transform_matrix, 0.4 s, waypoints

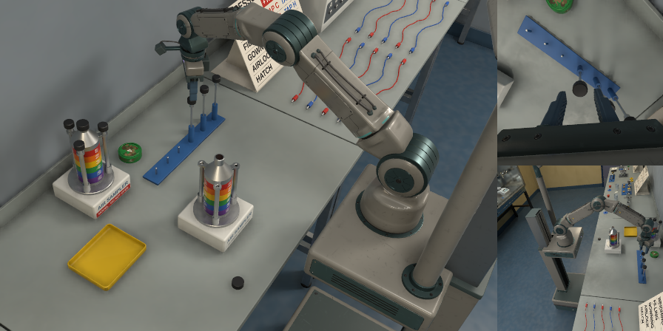R 706 -88 205, 0 0 -100, 67 -74 0, 42. Base. Camera -51 996 1249, 32 -63 -71, -85 -52 8
matrix: 0.738 0.675 -0.001 0.706 0.675 -0.738 -0.001 -0.088 -0.001 0.000 -1.000 0.205; gripper: 0.042
base: 0.000 0.000 0.000

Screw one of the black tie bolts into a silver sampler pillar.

matrix: 0.747 0.665 -0.002 0.706 0.665 -0.747 0.004 -0.088 0.001 -0.004 -1.000 0.193; gripper: 0.043
base: 0.000 0.000 0.001
